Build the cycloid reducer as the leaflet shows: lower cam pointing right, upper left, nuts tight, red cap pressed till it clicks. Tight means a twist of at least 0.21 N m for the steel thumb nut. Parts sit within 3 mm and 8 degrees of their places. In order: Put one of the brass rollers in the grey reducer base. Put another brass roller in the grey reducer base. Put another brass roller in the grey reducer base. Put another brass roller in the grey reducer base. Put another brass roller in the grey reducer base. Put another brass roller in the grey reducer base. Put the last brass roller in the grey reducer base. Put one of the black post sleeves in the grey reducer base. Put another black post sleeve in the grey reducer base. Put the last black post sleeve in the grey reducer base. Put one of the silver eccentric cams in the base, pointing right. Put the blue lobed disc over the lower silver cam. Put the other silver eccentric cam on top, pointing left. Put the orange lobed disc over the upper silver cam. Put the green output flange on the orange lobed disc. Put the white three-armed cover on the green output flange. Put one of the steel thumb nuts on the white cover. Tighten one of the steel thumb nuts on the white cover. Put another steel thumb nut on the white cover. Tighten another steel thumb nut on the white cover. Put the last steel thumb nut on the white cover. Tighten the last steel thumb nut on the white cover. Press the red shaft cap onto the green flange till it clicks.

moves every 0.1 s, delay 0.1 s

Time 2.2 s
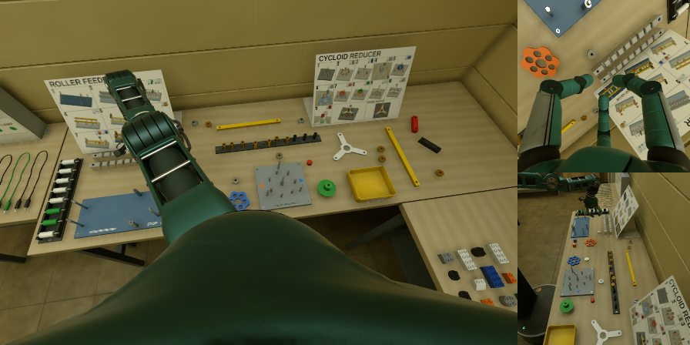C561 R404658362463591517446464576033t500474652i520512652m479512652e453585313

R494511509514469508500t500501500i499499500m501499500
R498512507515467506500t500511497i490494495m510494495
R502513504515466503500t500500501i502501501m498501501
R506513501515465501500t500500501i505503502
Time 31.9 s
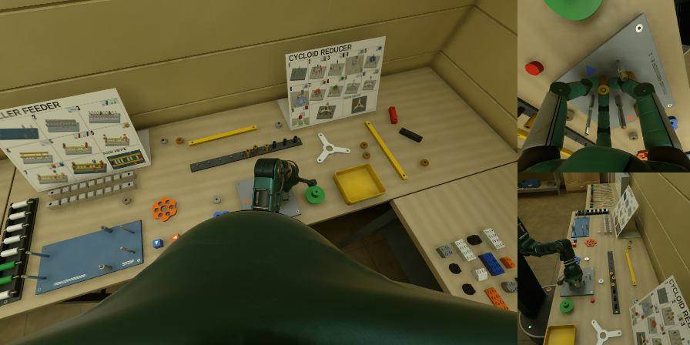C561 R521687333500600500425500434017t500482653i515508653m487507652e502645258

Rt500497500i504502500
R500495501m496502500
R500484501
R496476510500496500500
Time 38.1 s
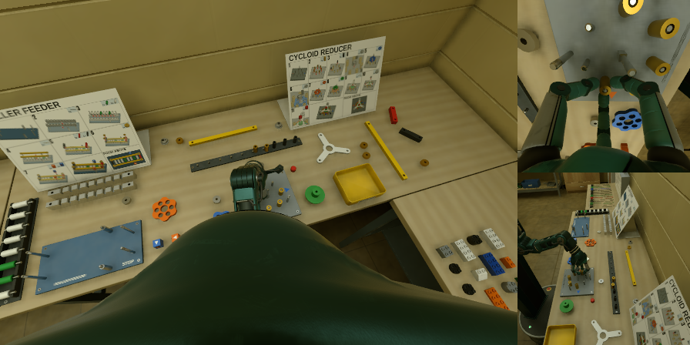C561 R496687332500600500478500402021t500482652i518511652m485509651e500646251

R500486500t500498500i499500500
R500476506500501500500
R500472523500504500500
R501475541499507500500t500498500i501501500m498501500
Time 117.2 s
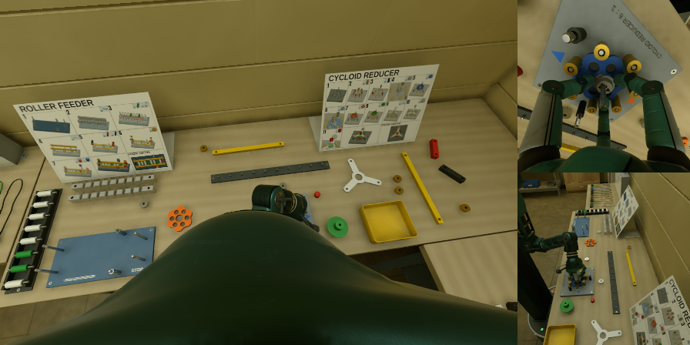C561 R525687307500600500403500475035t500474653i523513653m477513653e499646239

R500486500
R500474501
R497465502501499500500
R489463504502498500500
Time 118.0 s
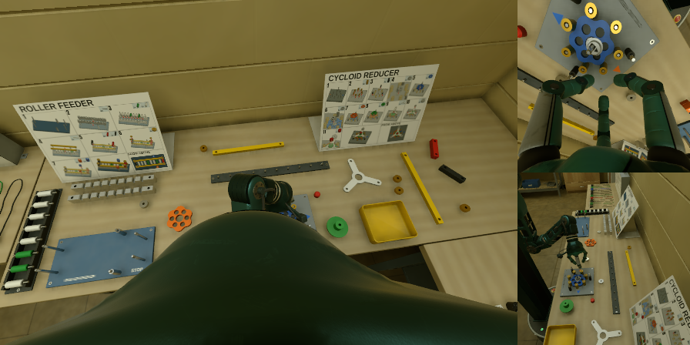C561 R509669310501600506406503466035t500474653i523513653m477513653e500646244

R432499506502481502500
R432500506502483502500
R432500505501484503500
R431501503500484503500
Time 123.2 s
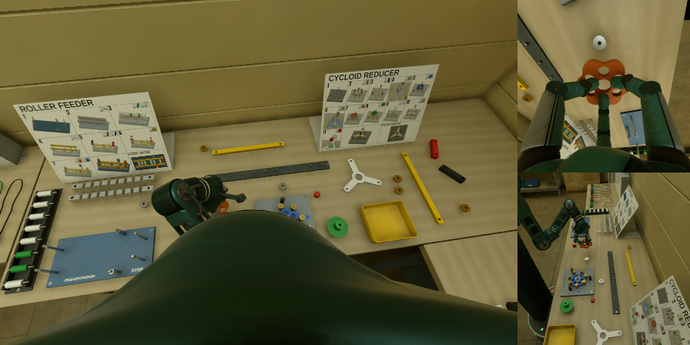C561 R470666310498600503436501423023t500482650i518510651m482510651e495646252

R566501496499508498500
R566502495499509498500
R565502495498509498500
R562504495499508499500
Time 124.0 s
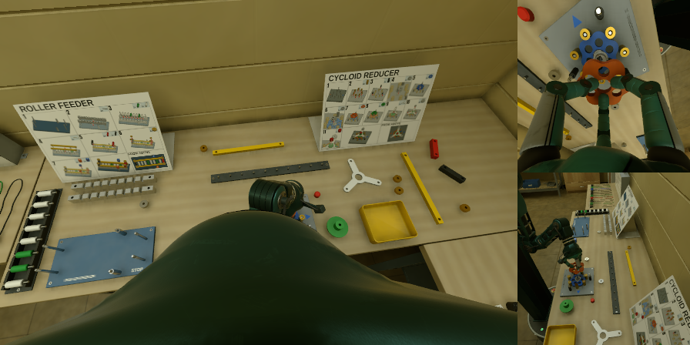C561 R521668306499600500422499438023t500482650i518510651m482510651e499646240

R506503500
hold
R501500500
hold
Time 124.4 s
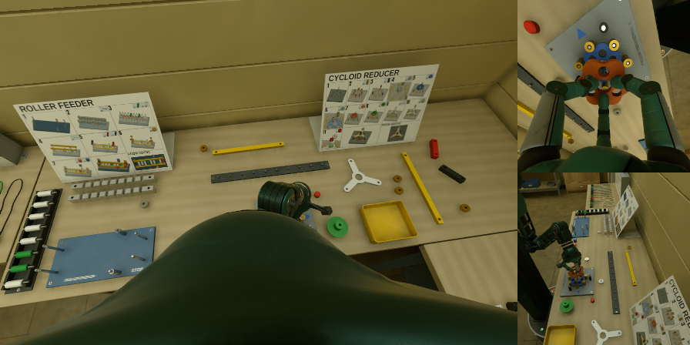C561 R524670306500600500421500438023t500482650i518510651m482510651e499646239

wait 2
R500506499
R500512498499501499500
R501516499
R500519500500500500500
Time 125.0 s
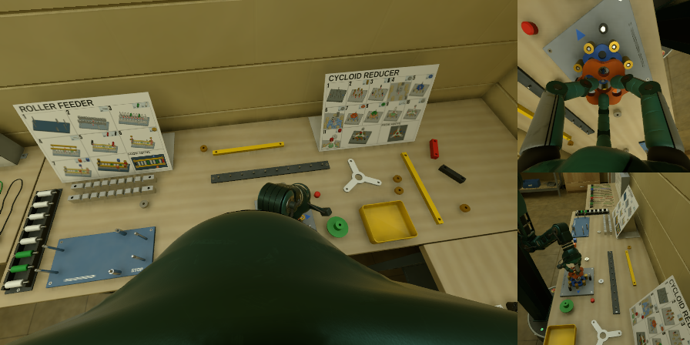C561 R525672306500600500421500439023t500482650i518510651m482510651e499646238

R500521500
R500520500
R500516500
R500512500
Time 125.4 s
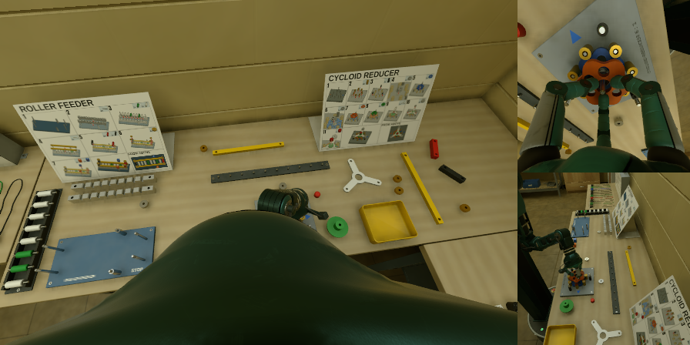C561 R525681306500600500421500439023t500482650i518510651m482510651e498645234

R500507500
hold
hold
hold
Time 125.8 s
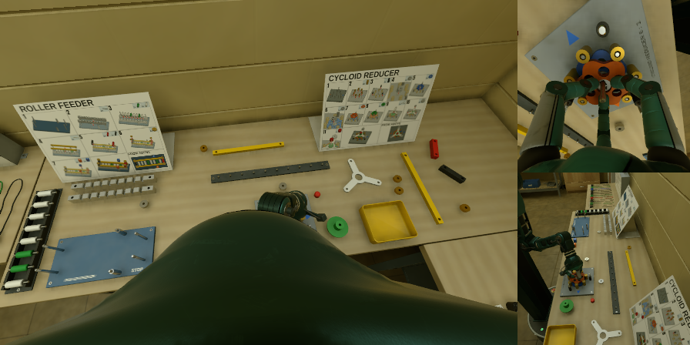C561 R525684306500600500421500439023t500482650i518510651m482510651e498645233

R500502500t500516492i476486485m524486485
R500504500t500507497i486492493m514492493
R500504500t500497502i499499500m501499500
Rt500493503i503502502m497502502
Rt500492503i504502502m496502502
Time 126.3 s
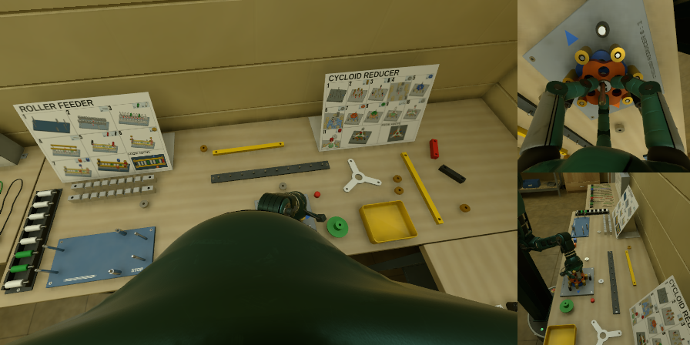C561 R525685306500600500421500439023t500482650i518510651m482510651e498645233

Rt500492502i504502501m496502501
hold
R500494500t500500499
R500482500t500501500i499500500m501500500
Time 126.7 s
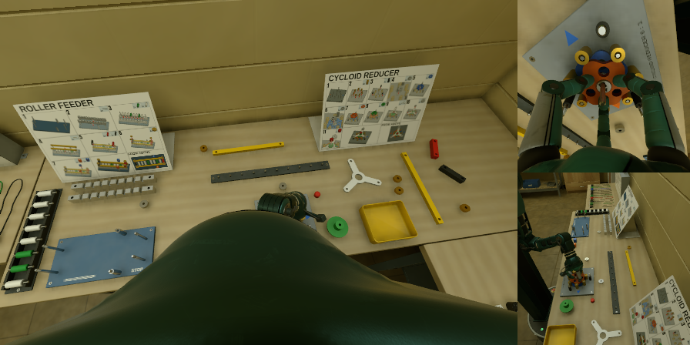C561 R525686306500600500421500439034t500474653i522513653m478513653e498645233

R503470500500501500500t500502500
R509464499500502500500
R523468498500506500500
R542480495500513500500
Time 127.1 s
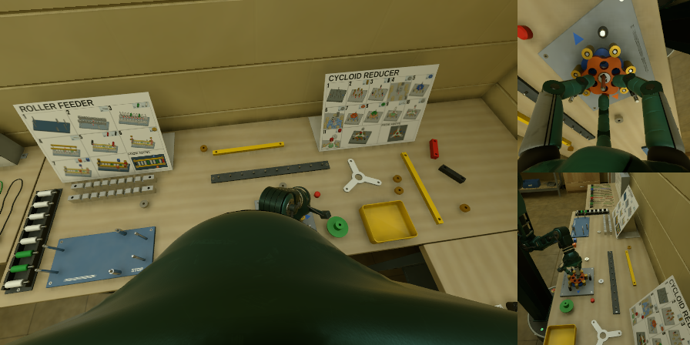C561 R526675306500600500420500440033t500475653i521512652m479512653e498645237

R557491494499518500500t500497500i503501500m498501500
R563497493499519500500
R562502493500519499500m498501500
R559507493500519499500
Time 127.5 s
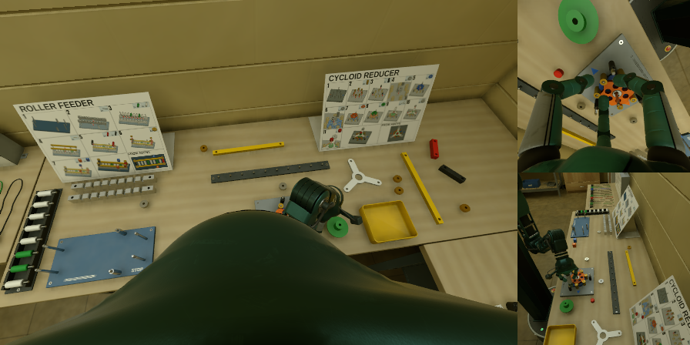C561 R547669303499600500409499459036t500473653i523513652m478513653e502646249

R548511495499516499500
R530514497499511499500
R515513499500506499500
R506508499500503499500
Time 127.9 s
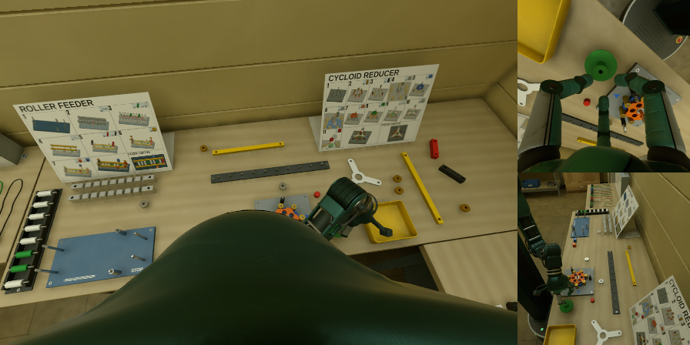C561 R567673301499600500402499481038t500473653i524514653m477513653e509645255

R502504500
hold
hold
hold
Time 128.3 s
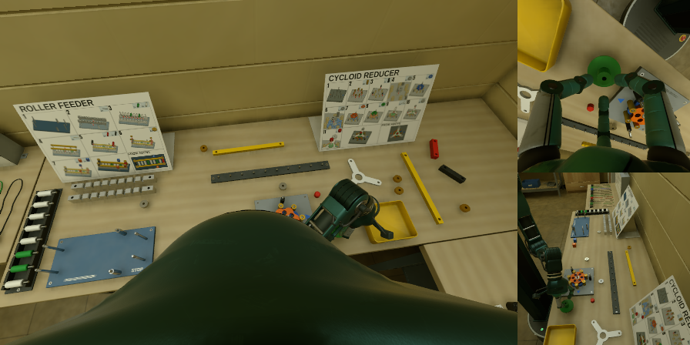C561 R569675301500600500401500483038t500473653i524514653m477513653e510645255

R499512500
R499523500t500503500i497499500m503498500
R499525500t500505500i496497500m505497500
R500520500501500499500t500505500
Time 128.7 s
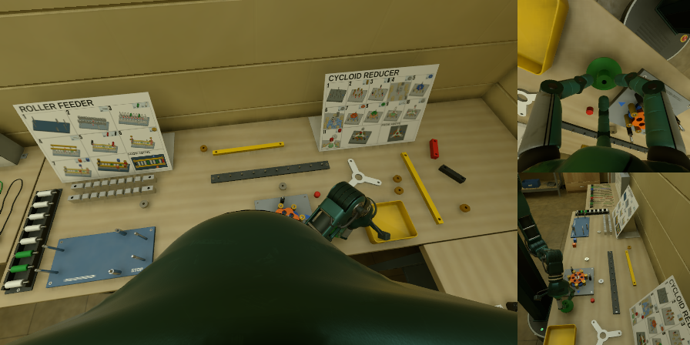C561 R569680301500600500401500483037t500473653i523513653m477513653e508645254

R500512500t500505500i495497500m505497500
Rt500505500i495497500m505497500
Rt500505500i495497500m505497500
Rt500501499i498499499m503499499
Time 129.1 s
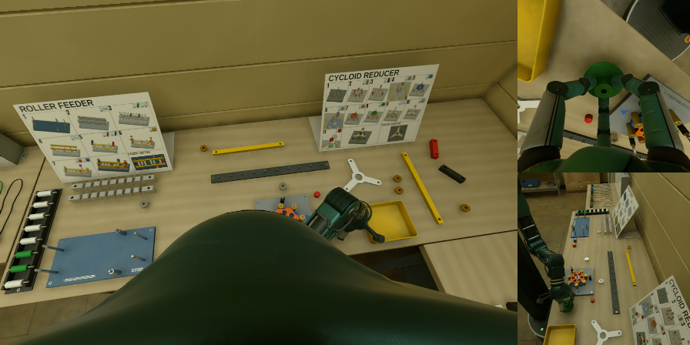C561 R569686301501600500401501483025t500480653i518511653m482510653e507645252

Rt500507497i490495495m510494495
R500497500t500513493i483490490m517490489
R500490500t500517492i479488488m521488487
R499479500500496500500
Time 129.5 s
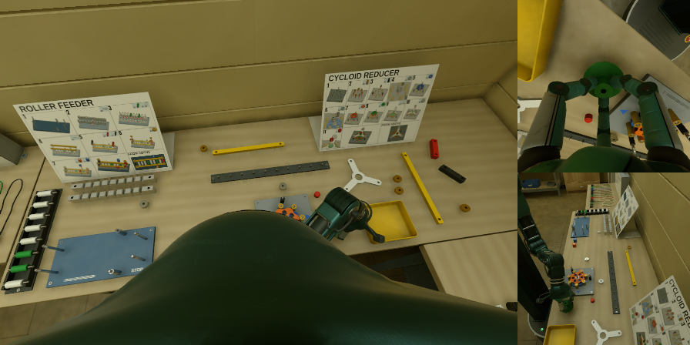C561 R569685301501600500401501483021t500481652i517510652m484509652e506645252

R497469500500492500500
R489458501500487500500
R479453503500482500500
R465460505499480500500
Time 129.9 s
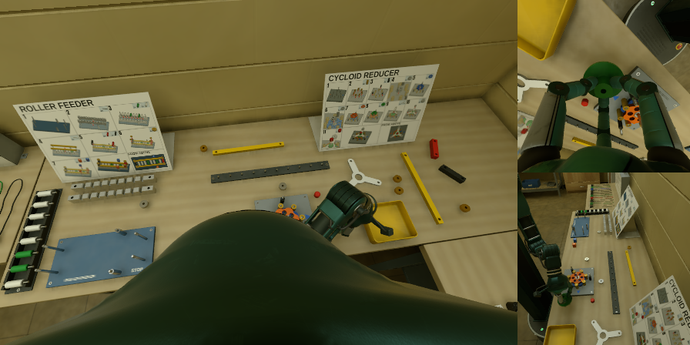C561 R565670301501600501405501469021t500481652i517510652m484509652e508645254

R453471505499480501500
R445485506499481501500
R442495507500482501500
R444502506500482501500
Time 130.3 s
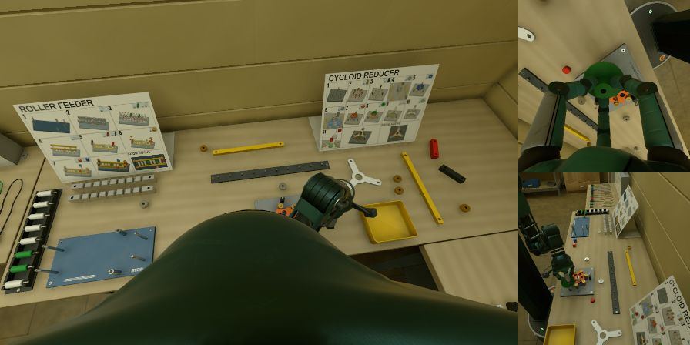C561 R546660304501600500417501444021t500481652i517510652m484509652e505645252

R449505505500483501500
R463508504500488501500
R478509503500494501500
R490507502
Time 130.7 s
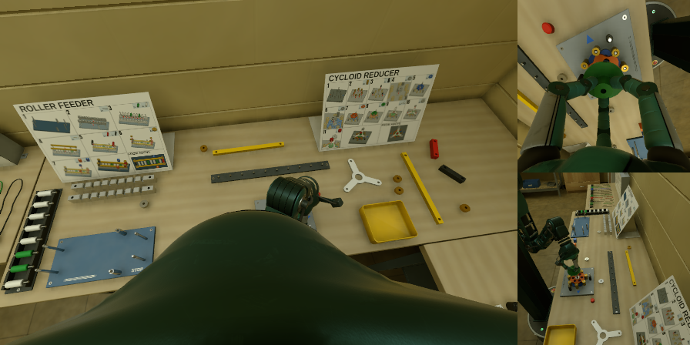C561 R528662306502600500430501428021t500481652i517510652m484509652e500646244

R495504501500499501500
hold
hold
hold
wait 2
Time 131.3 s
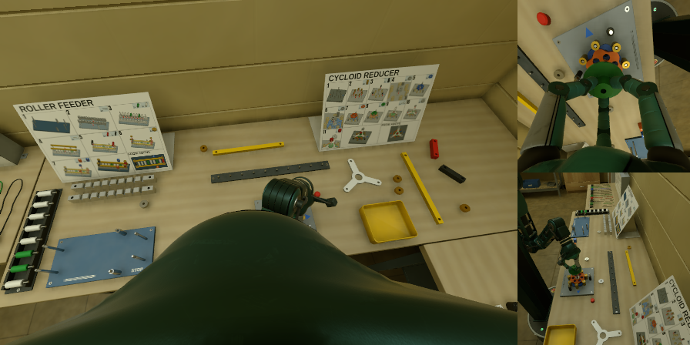C561 R525664306501600500431501427021t500481652i517510652m484509652e499646242

R499507500
R499513499500500501500
R499515499t500516492i481488489m519488489
R500514499
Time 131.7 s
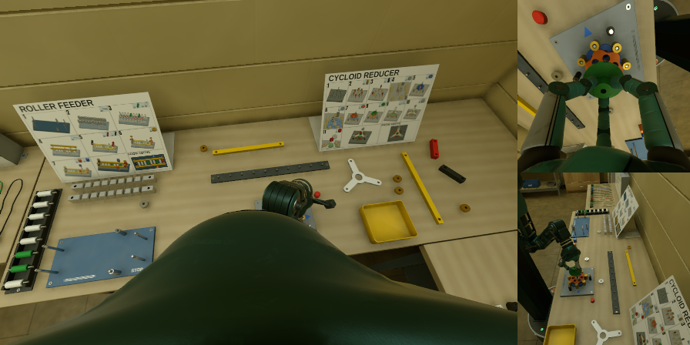C561 R525667306500600500431500427021t500481652i517510652m484509652e499646240

R500512500i481488489m519488489
R500511500i481488489m519488489
R500506500i481488489m519488489
Ri482488489m519488489
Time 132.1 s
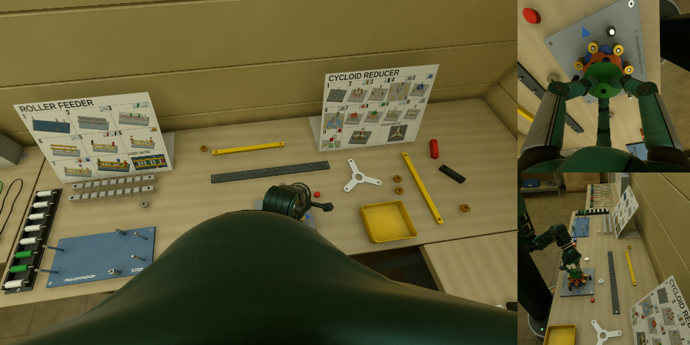C561 R525672306500600500431500427021t500481652i517510652m484509652e498645237

Ri482488489m519488489
R500500500i482488489m519488489
R500501500i482488489m519488489
R500506500i482488489m519488489
R500511500i482487489m519488489
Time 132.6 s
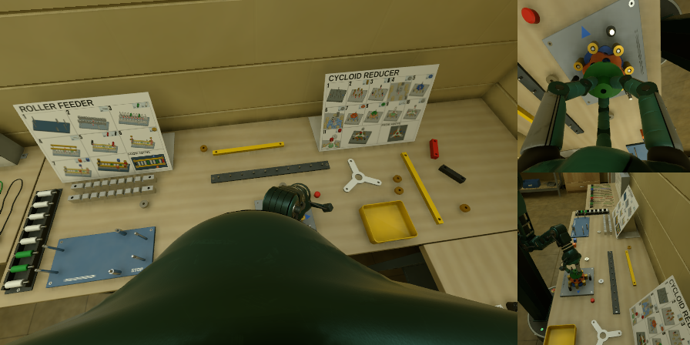C561 R525673306500600500431500427021t500481652i517510652m484509652e498645237

R500512500i482487489m518488489
R500509500i482487489m518488489
R500505500i482487489m518487489
Ri482487489m518487489
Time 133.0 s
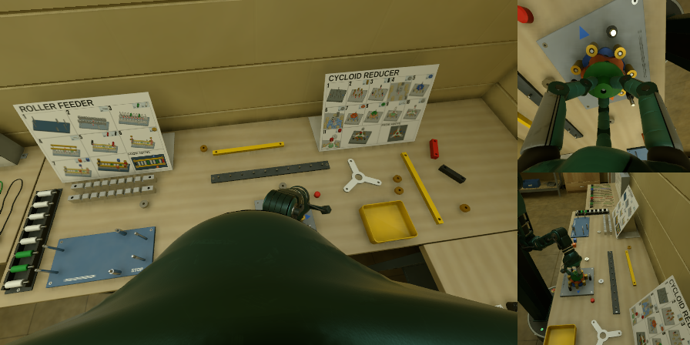C561 R525677306500600500431500427021t500481652i517510652m484509652e497645235

Ri482487489m518487489
Ri482487489m518487489
Ri482487489m518487489
R500503500i482487489m518487489
R500507500i482487489m518487489
R500509500i482487489m518487489
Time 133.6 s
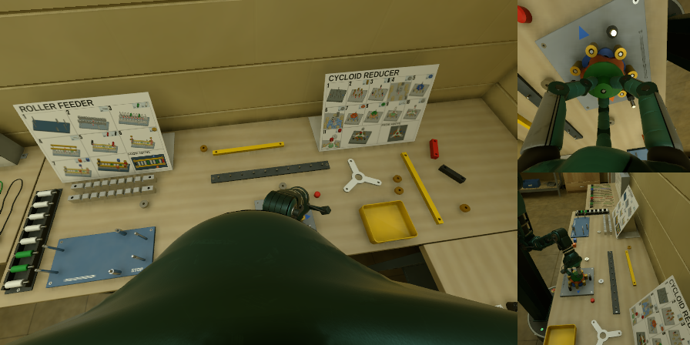C561 R525679306500600500432500427021t500481652i517510652m484509652e497645234

R500508500i482487489m518487489
Ri482487489m518487489
R500501500i482487489m518487489
Ri482487489m518487489
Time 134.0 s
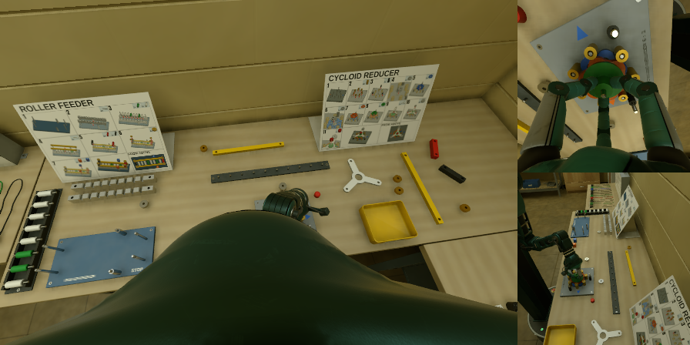C561 R525681306500600500431500427021t500481652i517510652m484509652e497645233

Ri482487489m518487489
Rt500512494i486490492m514490492
Rt500504498i495496498m505496498
Rt500499500i501500500m499500500
Rt500499500
Rt500499500i501501500m499501500
Rt500498500i502501500m498501500
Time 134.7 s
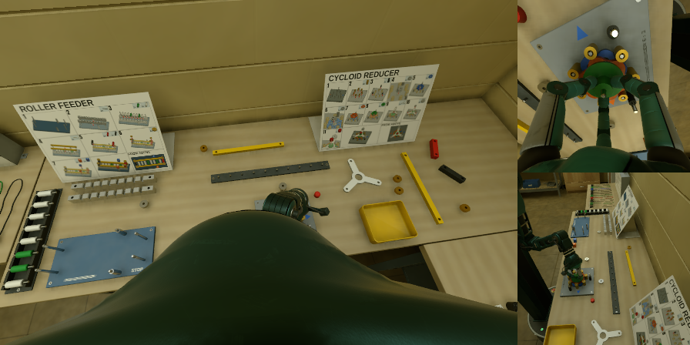C561 R525681306500600500431500427026t500479652i519511653m482510653e497645233

Rt500496500i503502500m497502500
hold
Rt500498500m497502500
hold
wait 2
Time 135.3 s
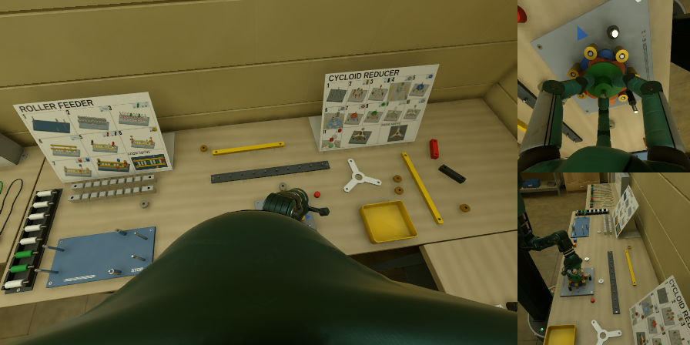C561 R525681306500600500431500427033t500475652i521512653m478513653e497645233

hold
R500499500
R500497500
R500487500
R502477501
R514475509
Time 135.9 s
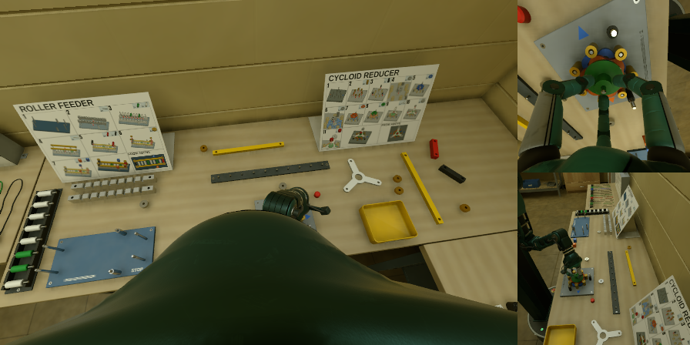C561 R525678306500600500432500427033t500475652i521512653m478513653e497645234

R529478518500501500500
R542485525500503500500
R550492530499505500500t500498500i502501500m498501500
R554496532499506500500t500492500i507504500m493504500
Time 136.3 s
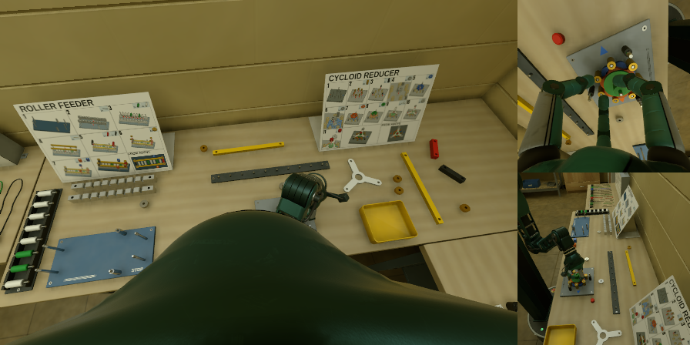C561 R539670314500600500429500429034t500475652i522512653m478513653e501646248

R554498532500506499500t500487500i511507500m489506500
R553499532501506499500
R553499532501505499500
R553500532500505499500
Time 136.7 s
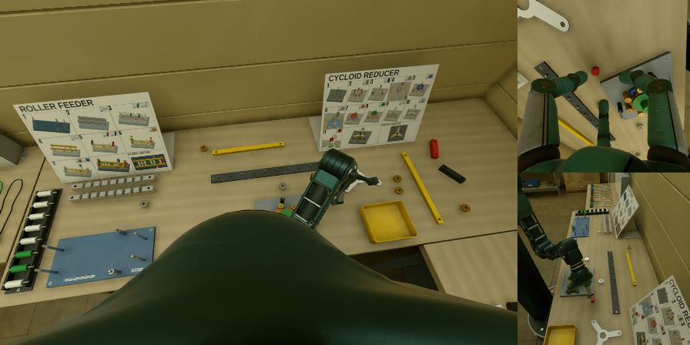C561 R561669328499600500424499436057t500462653i532518653m468518653e514642266

R553503532500506499500
R553506532501506499500
R552508532501506499500
R548513530501506499500
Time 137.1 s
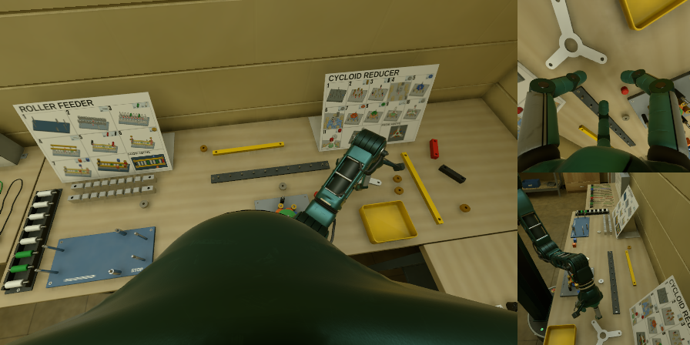C561 R584671341499600499419499442060t500462652i533519653m467519653e528633281

R542519526501505498500
R528521517
R513518509501501499500
R504513504501501499500
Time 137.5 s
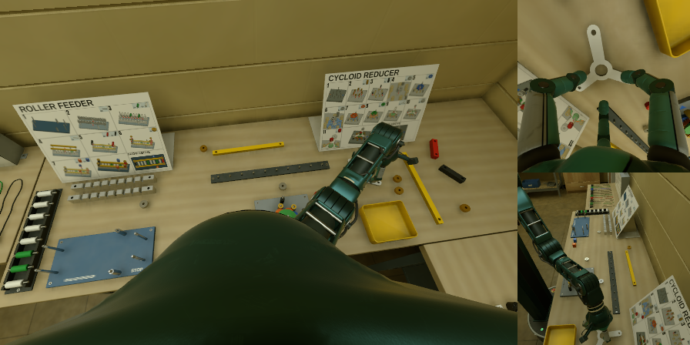C561 R599678350499600499416499447060t500462652i533519653m467519653e540621291

R501507502
hold
hold
hold
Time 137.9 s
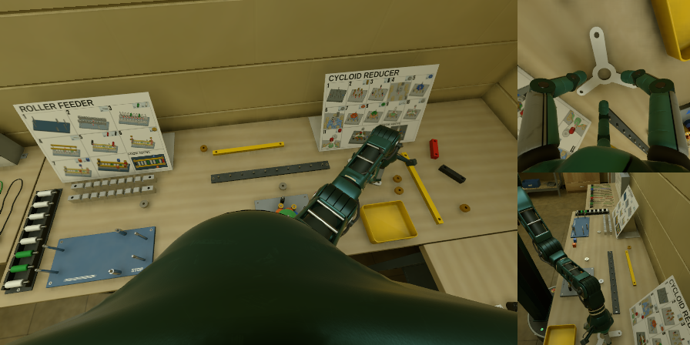C561 R600680351500600500415500447060t500462652i533519653m467519653e542619292

hold
R499509500
R498519500
R497525501
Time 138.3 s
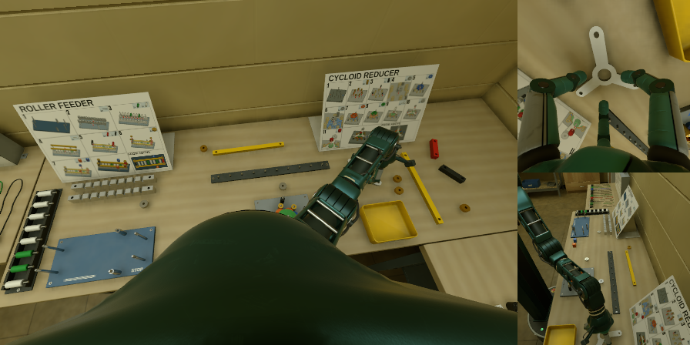C561 R600683351500600500415500447060t500462652i533519653m467519653e541620292

R498526501
R499522501
R499516500
R499508500
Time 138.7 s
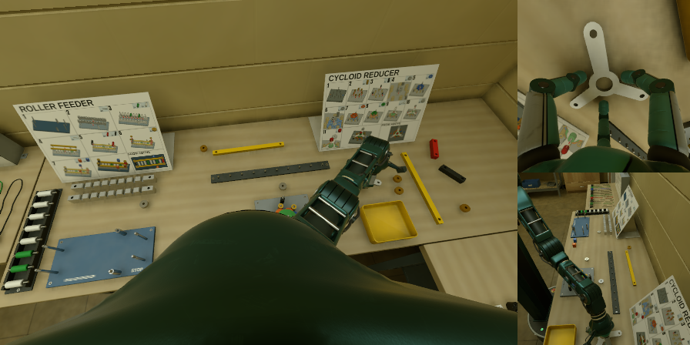C561 R599693351500600500415500447060t500462652i533519653m467519653e542618294

hold
hold
Rt500503500i497498500m503498500
Rt500505500i495497500m505497500
Rt500505500
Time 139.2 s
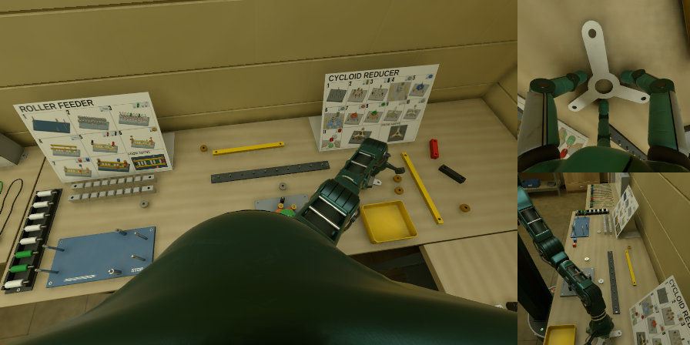C561 R599694351500600500415500447059t500462652i533519653m467519653e542617294

Rt500505500i495497500m505497500
Rt500505500i495497500m505497500
Rt500502500i498499500m505497500
Rt500505498i493496497m507496497
Rt500513495i483490492m517490492
